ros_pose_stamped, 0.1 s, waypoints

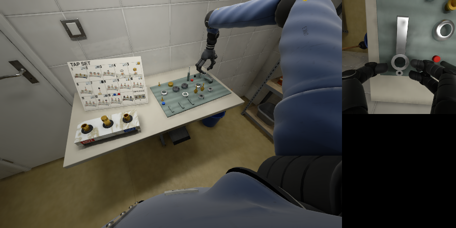R 931 -555 65, 0 0 -100, -16 99 0, 49, tips 0 -36 160, 15 35 161, -15 35 161. Base. Camera 131 -28 591, 62 -18 -77, -28 -96 0
pose: {position: {x: 0.9308, y: -0.5550, z: 0.0649}, orientation: {x: 0.078, y: -0.997, z: -0.002, w: 0.001}}
gripper: {position: 0.0488}
thumb: {thumb_x: 0.0000, thumb_y: -0.0363, thumb_z: 0.1596}
index: {index_x: 0.0152, index_y: 0.0350, index_z: 0.1611}
middle: {middle_x: -0.0152, middle_y: 0.0348, middle_z: 0.1607}
base: {forward: 0.0000, left: 0.0000, turn_left: 0.000}

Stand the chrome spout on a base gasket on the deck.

pose: {position: {x: 0.9304, y: -0.5544, z: 0.0590}, orientation: {x: 0.078, y: -0.997, z: -0.002, w: 0.001}}
gripper: {position: 0.0491}
thumb: {thumb_x: 0.0000, thumb_y: -0.0373, thumb_z: 0.1609}
index: {index_x: 0.0152, index_y: 0.0357, index_z: 0.1620}
middle: {middle_x: -0.0152, middle_y: 0.0349, middle_z: 0.1606}
base: {forward: 0.0001, left: 0.0000, turn_left: 0.000}
